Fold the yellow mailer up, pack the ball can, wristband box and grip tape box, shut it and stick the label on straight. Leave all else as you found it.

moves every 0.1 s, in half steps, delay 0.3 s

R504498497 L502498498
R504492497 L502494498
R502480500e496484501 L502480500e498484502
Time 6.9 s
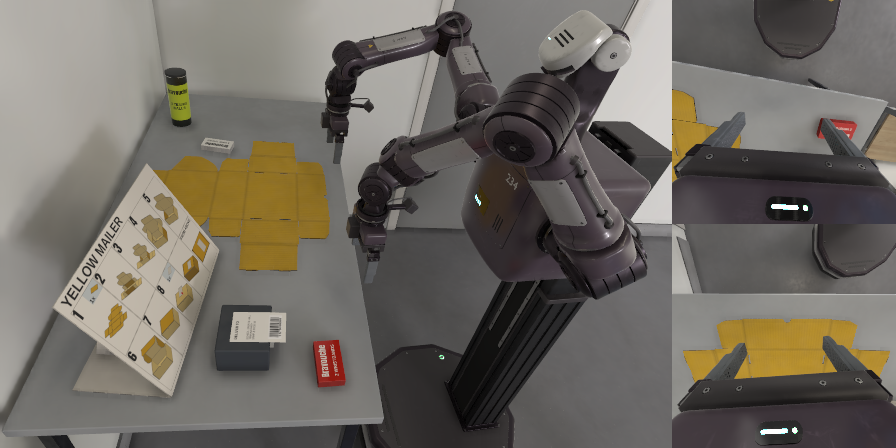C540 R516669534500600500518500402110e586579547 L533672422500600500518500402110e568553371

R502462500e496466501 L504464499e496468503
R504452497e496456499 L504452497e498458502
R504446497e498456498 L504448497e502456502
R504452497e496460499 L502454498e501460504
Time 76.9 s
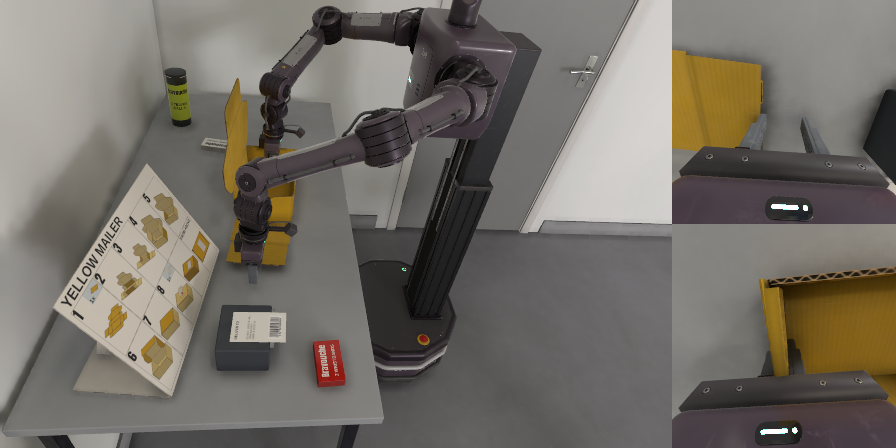C540 R468706559499600500501500400009e505600612 L470704437500600503501503400049e533596430

L499474585550502499500e505510495
L498492593548500500500e500520500
L498504577538500501500
L500522546516500500500
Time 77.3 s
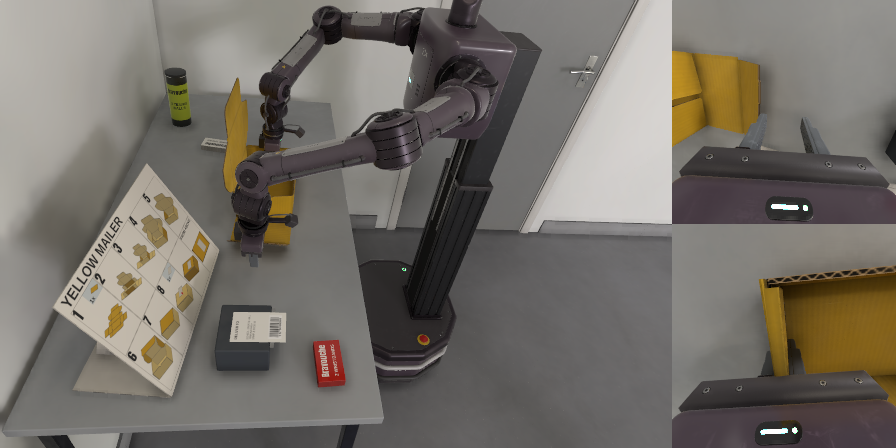C540 R468706559499600501501501400009e505600612 L470695447500595530501530405049e538594426

L501540524496500501500
L501550506478500501500
L500548500468500500500
L500530500476500499500
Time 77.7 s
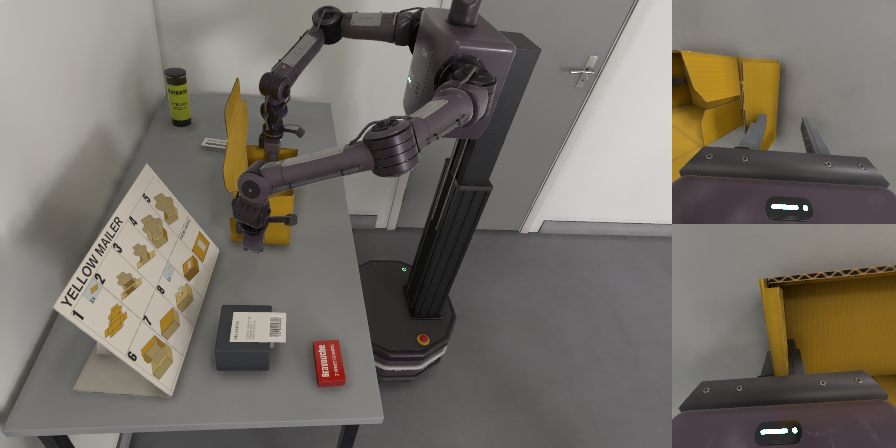C540 R468706559499600501501501400009e505600612 L469698460500588548501548412049e537599427

hold
hold
hold
hold
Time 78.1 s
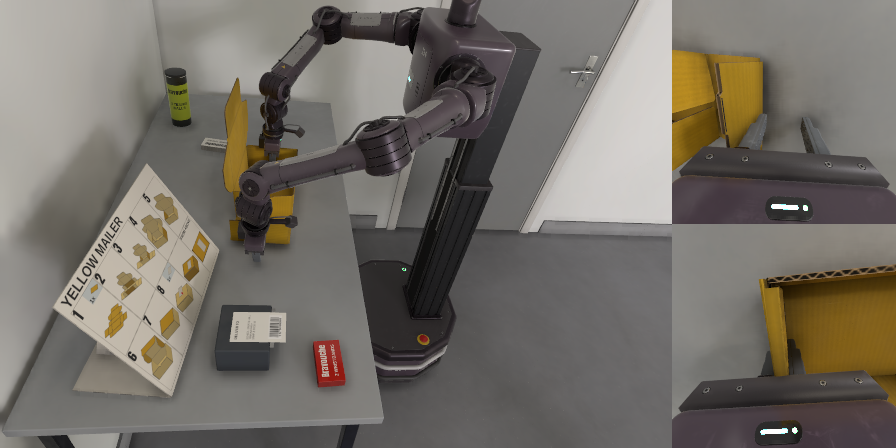C540 R468706559499600501501501400009e505600612 L470706460500594533501533406049e534601430

L501496504502500500500
L500478514516500500500
L501460526532500500526
L500456534540500501500
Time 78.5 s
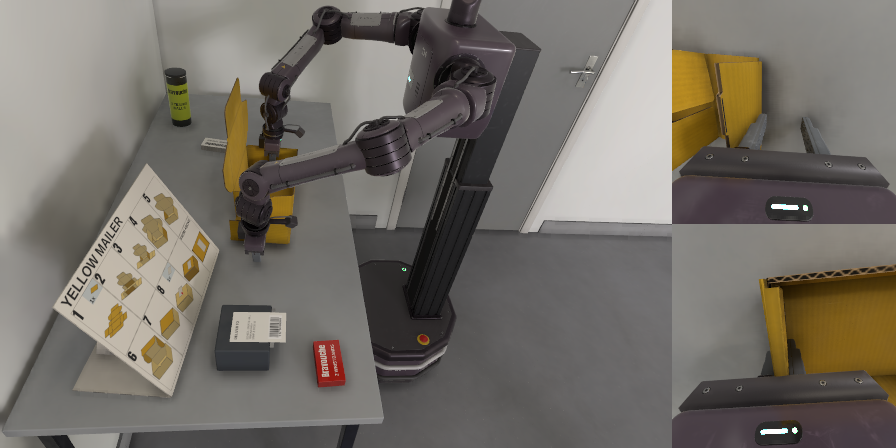C540 R468706559499600501501501400009e505600612 L470706460500594533501533406049e534601430

L499462540542502500500
L500466546534500501500
L500474546524500501500
L500498534516500500500
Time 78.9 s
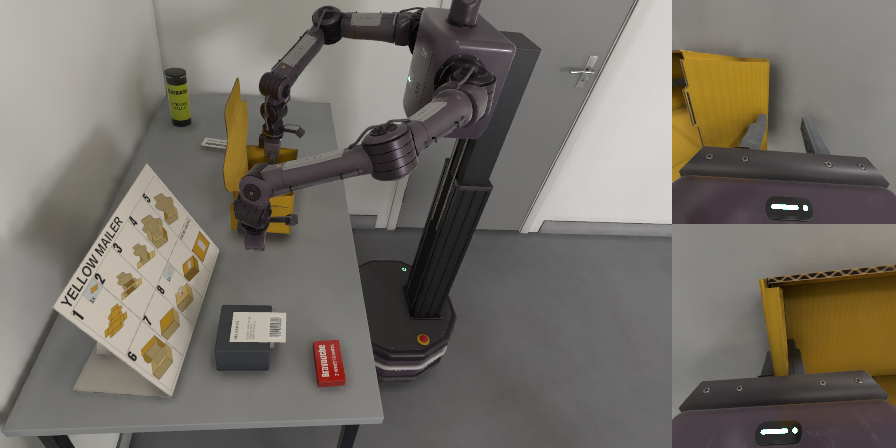C540 R468706559499600501502501400009e505600612 L470698465499583555501555417049e537601427

L500524518510500499500
L500532514506500499500
L501532520502500500500
L500524534e491510511
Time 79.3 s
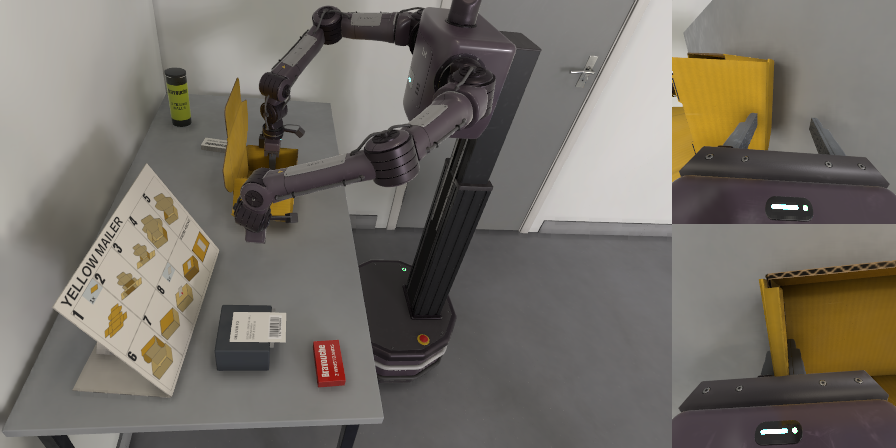C540 R468706559499600501502501400009e505600612 L469695472499572569501569428075e539604427

L502512544e495502507
L502492544
L502472542
L502462542490500499500
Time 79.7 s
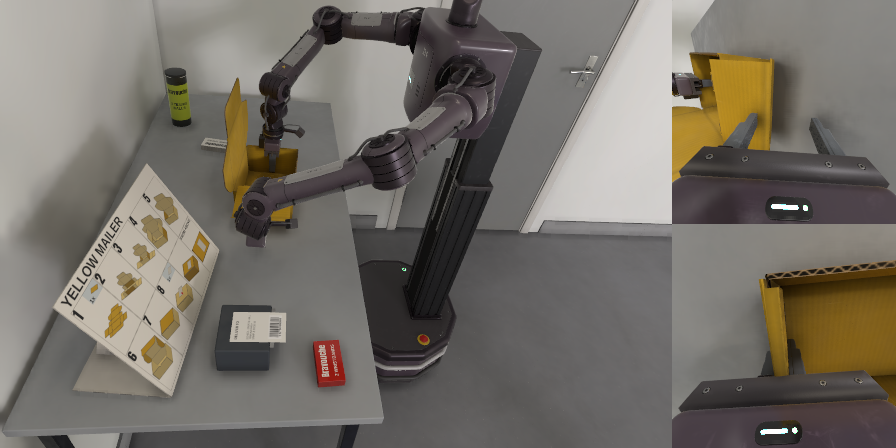C540 R468706559499600501501501400009e505600612 L469698475498569572500572431075e538607428

L499458540486500500500
L499462540482500500500
L500472546480500499500
L501480552478500499500
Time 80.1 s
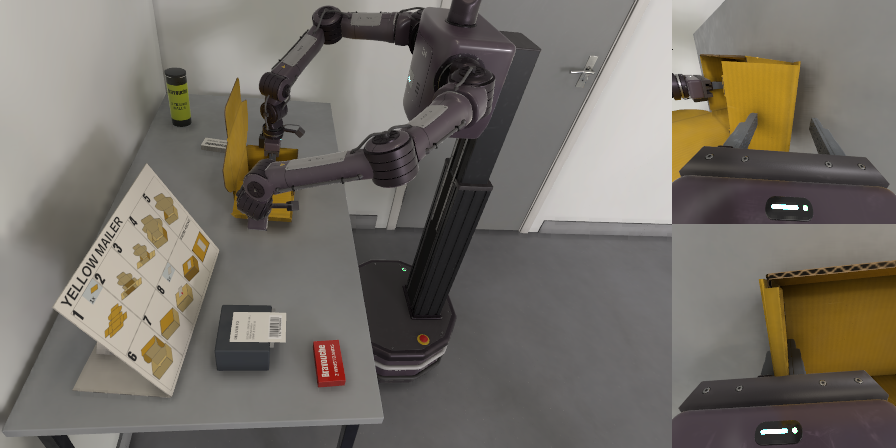C540 R468706559499600500501500400009e505600612 L469690484499572570500570428075e539605427

L499486557476500499494e471482526
L499496557476500501500e466484531
L499506551476500499500e463488539
L500520534467500498500e454490550
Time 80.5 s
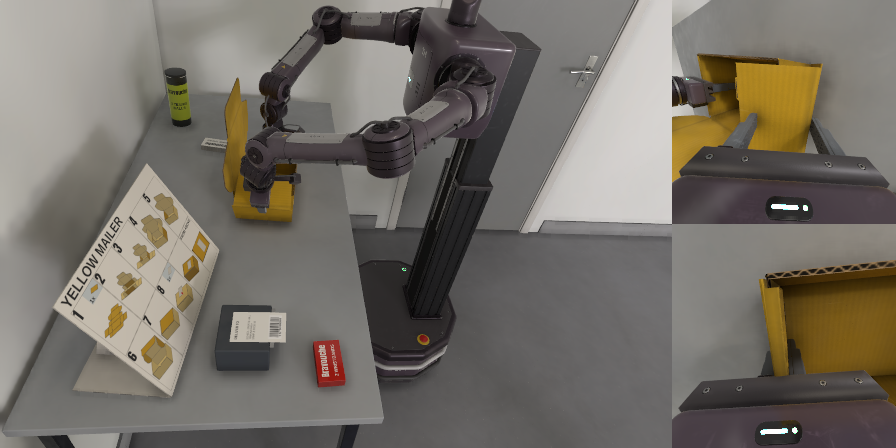C540 R468706559499600501501501400009e505600612 L469685494499582557501557418076e537600428

L500532518456500500500e448484565
L501542508450500501500
L501546504449500499485
L498544500460500499500
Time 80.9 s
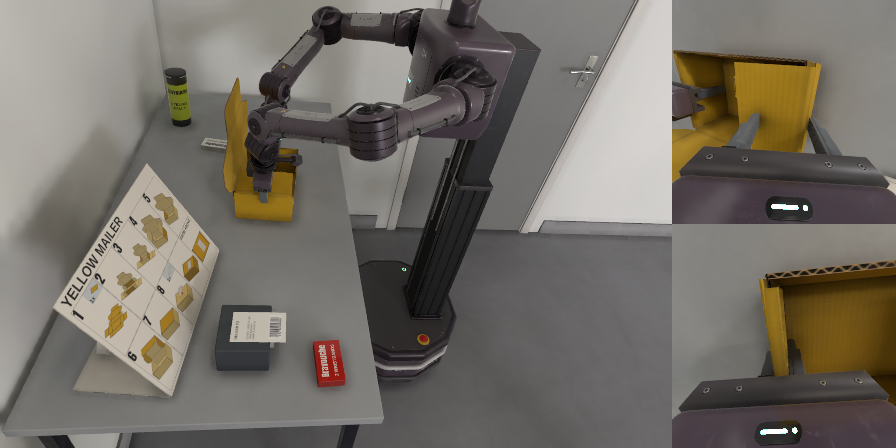C540 R468706559499600501501501400009e505600612 L469687503500593537501537407070e529597436

L500542498472500500484
L501544494
L502544500500502500496
L501542494
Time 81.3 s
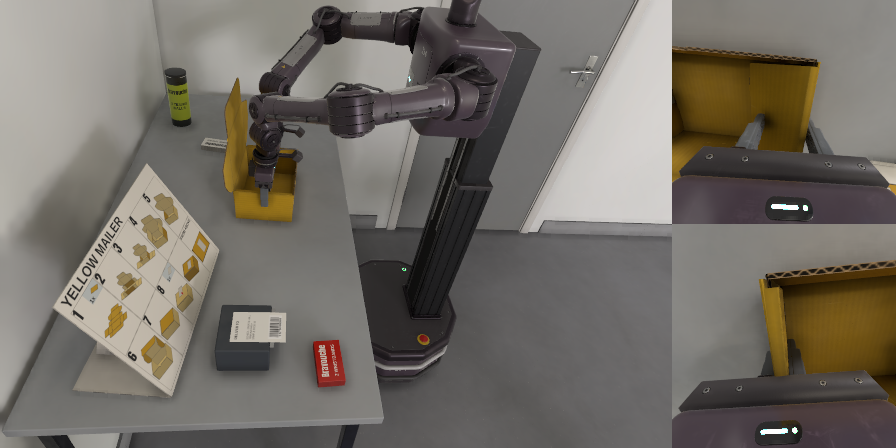C540 R468706559499600501501501400009e505600611 L469695502500600503502503400049e518595452

L501536492502500500461
L502518486
L502512486
L504510481
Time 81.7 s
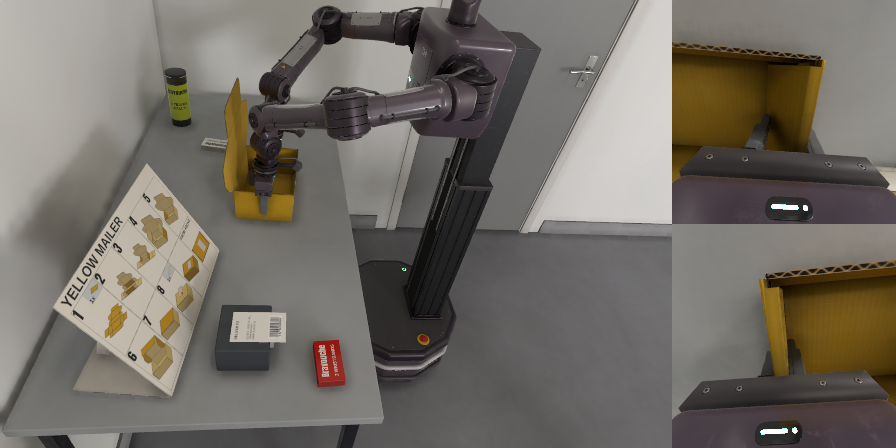C540 R468706559499600500501500400009e505600612 L469703500500600499501499400033e517599456

L503510477
hold
hold
hold
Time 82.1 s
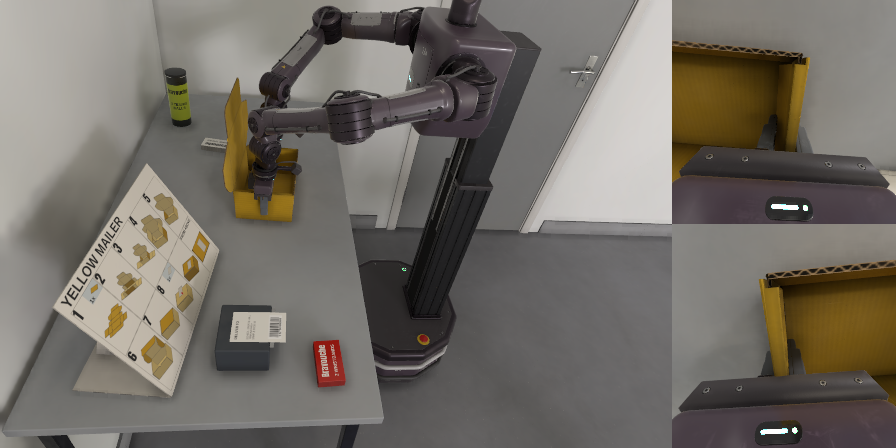C540 R468706559499600500501500400009e505600611 L469703498500600502501502400015e518600453

L503518494500500498497
L503524494
L503532494
L503538494
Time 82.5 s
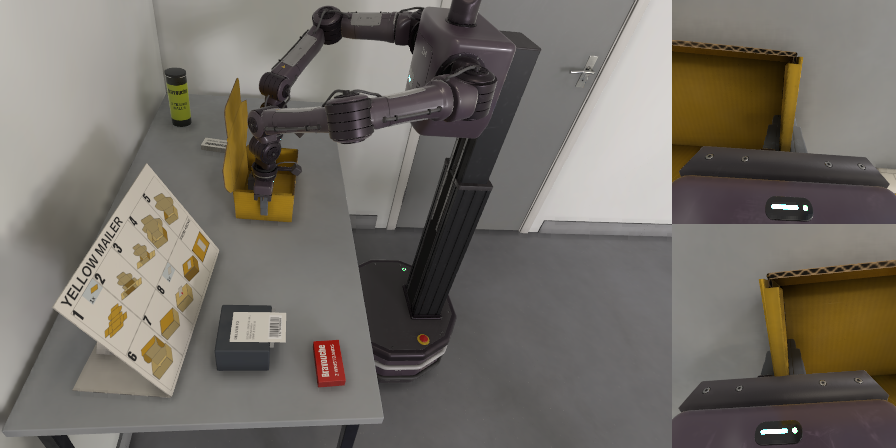C540 R468706559499600500502500400009e505600611 L469703497500600500501500400009e518599453

L503544494500500498509
L503548494
L501532494
L503536494e499510510
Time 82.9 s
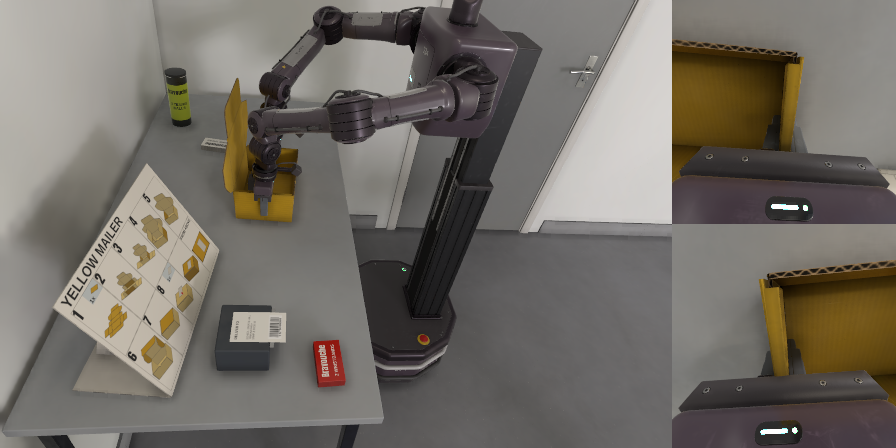C540 R468706559500600500502500400009e505600611 L469705497500600500501500400010e518600454

L503542494e496514515
L503546494e501520510
L503546494e503526508
Le499526510
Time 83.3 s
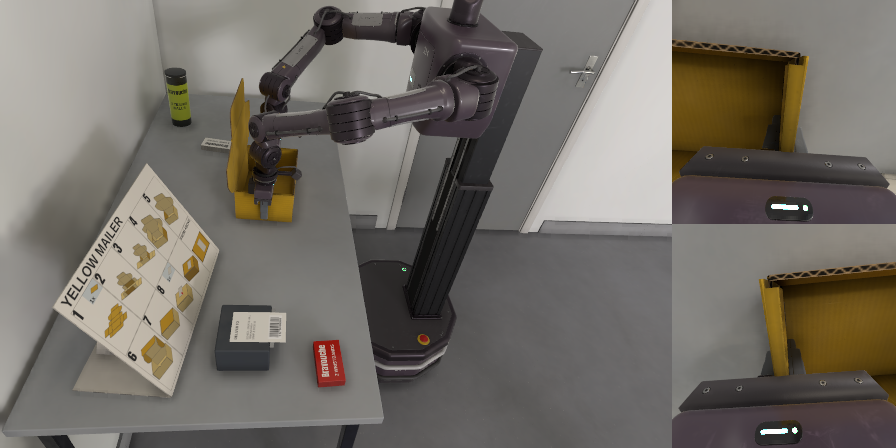C540 R468706559499600500502500400009e505600611 L469706497499600500501500400010e518601455

hold
hold
hold
R504514503500500498521 L503532494501500496521
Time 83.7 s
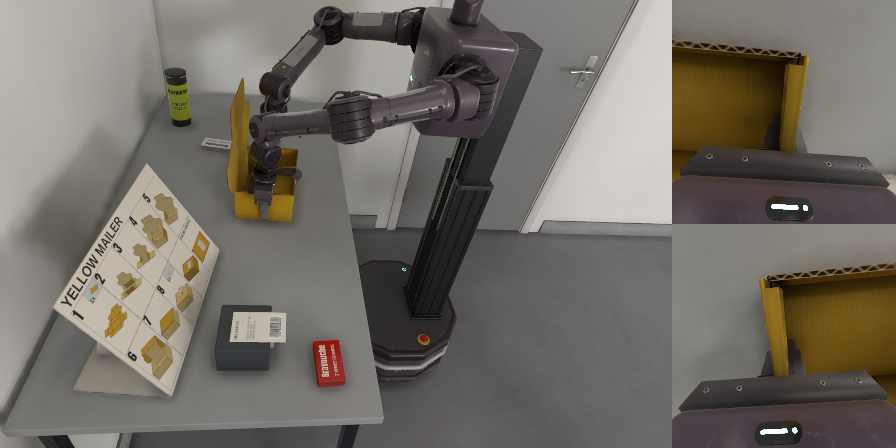C540 R468706559500600500502500400009e505600610 L469707497499600500501500400010e518601455

R504506501 L503518494
R504498501 L503504494500500498500
R504484501 L503486494
R504448501 L503448496
R506412499e500452514 L506412499502502498500
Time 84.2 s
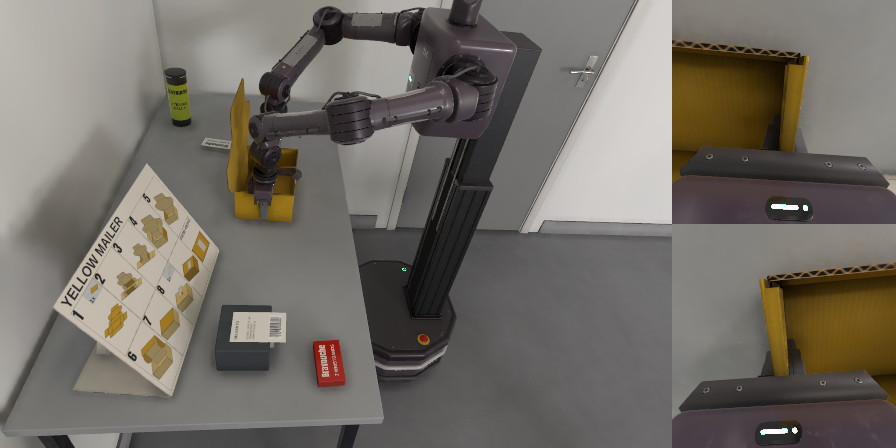C540 R468706559500600500502500400009e505600611 L469707497499600500501500400010e518601454

R508400501500496500500e500446514 L508400501500506500500
R506406501500488500500e503450508 L506406501500512500500
R502420502500470500500 L502418500500530498500e501440504
R500436500500456500500e503452496 L500436500500544498500e500436512
